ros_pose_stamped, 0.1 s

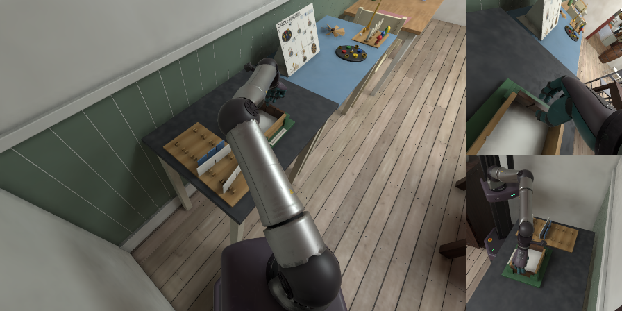R 774 -53 102, -5 4 -100, 75 -66 -6, 24, tips 15 27 125, 24 66 125, 6 66 125, -10 41 65, -22 40 57. Camera 18 150 731, 58 -2 -81, -4 -100 0
pose: {position: {x: 0.7742, y: -0.0531, z: 0.1018}, orientation: {x: -0.911, y: -0.412, z: 0.016, w: 0.028}}
gripper: {position: 0.0242}
thumb: {thumb_x: 0.0151, thumb_y: 0.0269, thumb_z: 0.1247}
index: {index_x: 0.0240, index_y: 0.0661, index_z: 0.1252}
middle: {middle_x: 0.0058, middle_y: 0.0661, middle_z: 0.1252}
ring: {ring_x: -0.0098, ring_y: 0.0406, ring_z: 0.0652}
little: {little_x: -0.0217, little_y: 0.0398, little_z: 0.0570}

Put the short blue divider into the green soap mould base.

pose: {position: {x: 0.7381, y: -0.0144, z: 0.1190}, orientation: {x: -0.862, y: -0.506, z: -0.001, w: 0.001}}
gripper: {position: 0.0243}
thumb: {thumb_x: 0.0148, thumb_y: 0.0266, thumb_z: 0.1247}
index: {index_x: 0.0239, index_y: 0.0668, index_z: 0.1252}
middle: {middle_x: 0.0058, middle_y: 0.0669, middle_z: 0.1252}
ring: {ring_x: -0.0099, ring_y: 0.0405, ring_z: 0.0654}
little: {little_x: -0.0217, little_y: 0.0397, little_z: 0.0586}
